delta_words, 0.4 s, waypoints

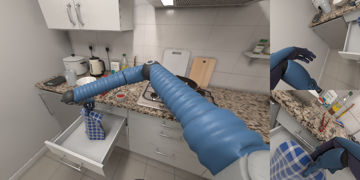R -337 564 570, 0 100 2, 36 -2 93, 6, tips 14 16 146, 22 36 140, 6 37 139, -9 36 58. L -595 366 167, 0 100 0, 59 0 -81, 116, tips 15 27 139, 23 -111 142, 6 -111 142, -10 -112 137. Camera 1463, 1 54 84, 100 -1 0

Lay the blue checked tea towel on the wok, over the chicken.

R right 13 up 105 near 2 tipaway 1 cw 2 close 6t503536498i495488492m498487491r500500500 L right 0
